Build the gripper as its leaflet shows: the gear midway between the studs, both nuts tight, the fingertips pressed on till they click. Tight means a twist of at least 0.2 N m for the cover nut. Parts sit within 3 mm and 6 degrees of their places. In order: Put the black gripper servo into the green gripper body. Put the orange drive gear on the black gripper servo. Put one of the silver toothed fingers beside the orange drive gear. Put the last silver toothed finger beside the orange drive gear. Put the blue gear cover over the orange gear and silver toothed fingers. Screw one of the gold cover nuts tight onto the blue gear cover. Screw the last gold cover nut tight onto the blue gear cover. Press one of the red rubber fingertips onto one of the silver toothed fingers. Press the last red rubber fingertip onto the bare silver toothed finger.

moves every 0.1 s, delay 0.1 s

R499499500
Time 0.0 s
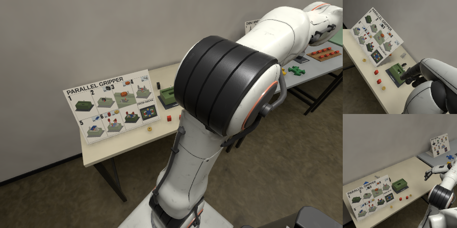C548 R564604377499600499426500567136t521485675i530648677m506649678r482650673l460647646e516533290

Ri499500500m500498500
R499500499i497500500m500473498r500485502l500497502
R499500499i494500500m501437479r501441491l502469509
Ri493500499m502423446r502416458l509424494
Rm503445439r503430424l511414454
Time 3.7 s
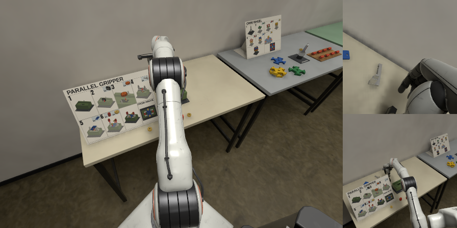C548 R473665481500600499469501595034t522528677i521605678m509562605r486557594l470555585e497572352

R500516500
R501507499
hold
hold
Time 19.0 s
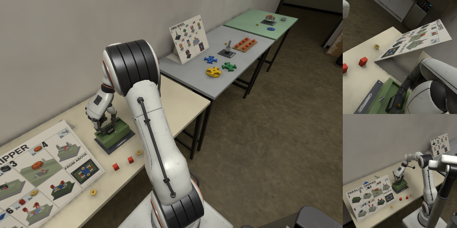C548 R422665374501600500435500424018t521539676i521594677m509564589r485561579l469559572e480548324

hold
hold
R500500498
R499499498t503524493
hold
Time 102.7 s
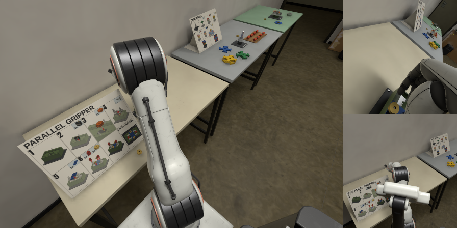C548 R462666435499600500564501577031t520529677i521599678m509562605r486557593l470555585e482548325

R507500511500530499500t502507499
R516500508500529499500t502510499
R508500505t500511498
R486500505499493500500t497512498
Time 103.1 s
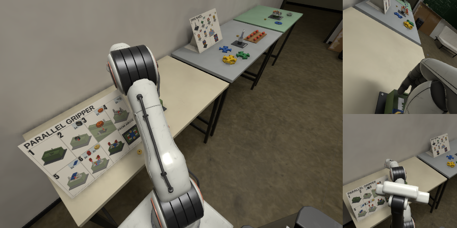C548 R465666438499600500588500548027t525532677i521599678m509562605r486557593l470555585e478555333

R475499495500476499500t496508499
R483498479501471499500t498501500
R500498476501470500500t500496501
R518498490501471501500t500495501
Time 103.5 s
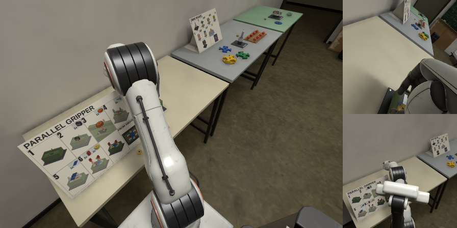C548 R459666433501600500563500578021t521538676i521599678m509562605r486557593l470555585e481548325

R519499502
R505499505500507501500t500499500
R497499507500524500500
R499499510500530500500t501505499
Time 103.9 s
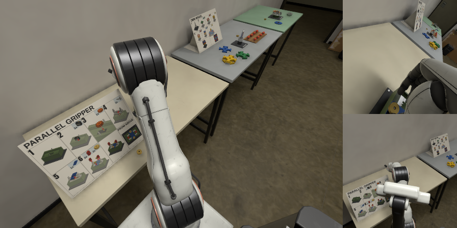C548 R462666435499600500564500577031t520529677i521599678m509562605r486557593l470555585e482548325

R507499511500530500500t502507499
R516500509500530500500t502509499
R508500506t500511498
R487500505499493499500t498512498
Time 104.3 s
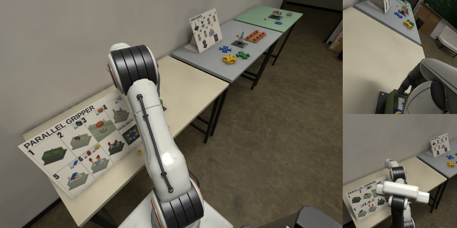C548 R465666438499600500588501548027t524532677i521599678m509562605r486557593l470555585e478555333

R476499495500476499500t497508498
R482498479501471499500t499500500
R500498476501470500500t499496501
R518498490501470501500t500495501
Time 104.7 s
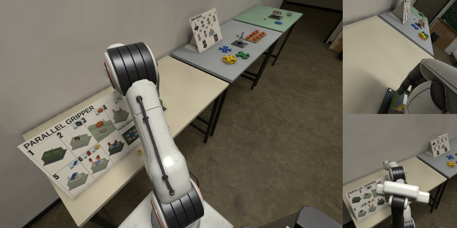C548 R459666433501600500563500578022t521537676i521599678m509562605r486557593l470555585e481548325

R519499501500484501500
R506499504500508501500
R497499507500524501500t499503500
R499499511500529500500t500505500
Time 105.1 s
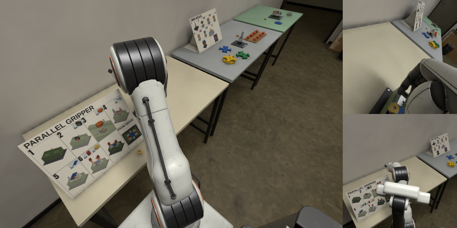C548 R462666435499600500564501576030t520529677i521599678m509562605r486557593l470555585e482548325

R507499512500530500500t502507499
R516499508500530500500t502509499
R508499505t501511498
R486499505500493499500t498512498
